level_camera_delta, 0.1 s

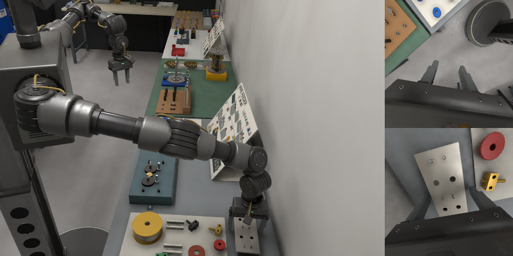R 216 828 662, 0 100 0, -100 0 7, 96. L -333 642 1399, 0 100 0, -77 0 -63, 50. Camera 1705, 2 54 84, 100 -4 0

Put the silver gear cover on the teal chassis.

R500500500500500500492
